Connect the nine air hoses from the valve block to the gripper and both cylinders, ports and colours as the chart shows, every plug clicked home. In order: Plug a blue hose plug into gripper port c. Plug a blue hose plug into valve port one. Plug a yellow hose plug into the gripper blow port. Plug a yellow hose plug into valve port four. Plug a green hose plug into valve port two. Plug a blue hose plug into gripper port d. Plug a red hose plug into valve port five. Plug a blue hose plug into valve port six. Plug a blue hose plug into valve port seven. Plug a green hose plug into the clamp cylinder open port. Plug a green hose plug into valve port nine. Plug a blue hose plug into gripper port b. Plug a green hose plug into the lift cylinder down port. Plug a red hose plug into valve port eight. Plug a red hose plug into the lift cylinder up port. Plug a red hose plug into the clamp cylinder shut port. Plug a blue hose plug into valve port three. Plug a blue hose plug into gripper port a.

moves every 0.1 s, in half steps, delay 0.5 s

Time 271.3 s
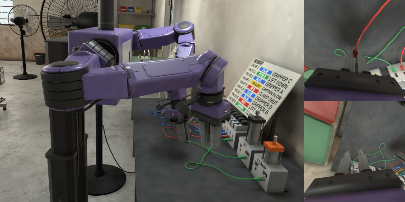C518 R545587425514598513436499577023e458539388 L539621503521596481562502578012e538523584

L559496499499462498500
L562494499499462498500e501506482
L560496500500462500500
L560500500500464500500
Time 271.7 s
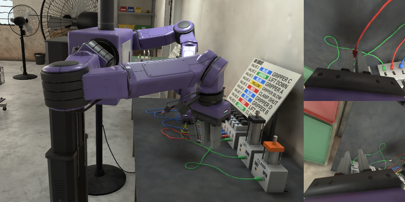C518 R545587425514598513436499577023e458539388 L550621503524596487543502590012e538522581

L563508501500468500500
L566514501499472498500e502526479
L567522503502476499500
L568526504500480497500
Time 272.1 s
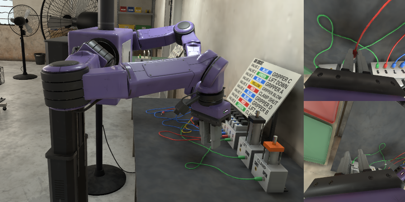C518 R545587425514598513436499577023e458539388 L560620502527596492521502598012e538523578

L564530505500484500500
L559532506499488498500
L544530505499492498500e503540490
L531524502499496498500
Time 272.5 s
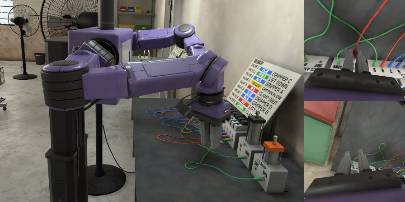C518 R545587425514598513436499577023e458539388 L571621502528596498502502600012e538525574

L516514501
hold
hold
hold
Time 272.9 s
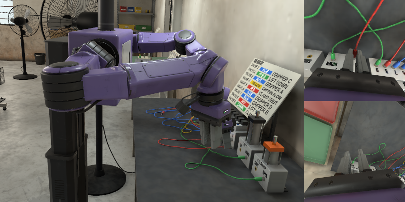C518 R545587425514598513436499577023e459540388 L582627503528596501493501600012e539532571

L501500502
L503500500
L507500500
L509498498
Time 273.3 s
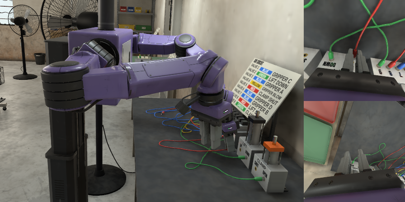C518 R545587425514598513436499577023e458540388 L585629503528596501492502600012e539536570

L509498498
L507500500
L507500500
L508500501
hold
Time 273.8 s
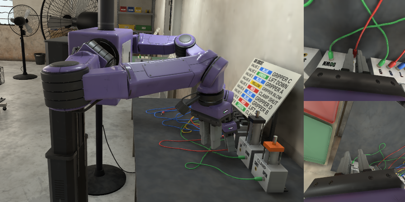C518 R545587425514598513436499577023e458540388 L586629503528596501492502600012e539536570

L506500501
hold
L506500501
L506500501
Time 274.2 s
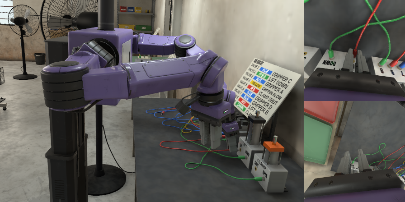C518 R545587425514598513436499577023e458540388 L587629503528596501492502600012e539537569

L508500501
L508500501
L508500501
L508500501
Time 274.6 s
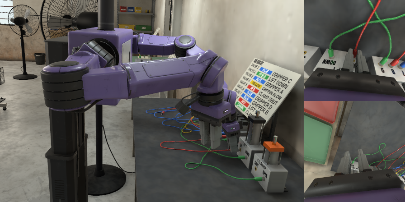C518 R545587425514598513436499577023e458540388 L588629503528596501492502600012e539537569

L510500503
L511500502
L511500502
L514500502
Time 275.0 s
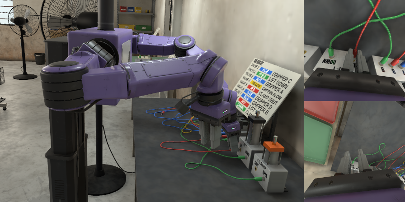C518 R545587425514598513436499577023e458540388 L589629503528596501492502600012e539538569

hold
L514500502
L517500502
hold
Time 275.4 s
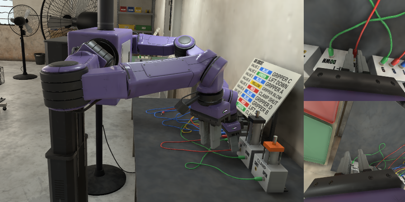C518 R545587425514598513436499577023e458540388 L589629503527596501492502600012e539538569

L518500501
hold
L514502502
hold
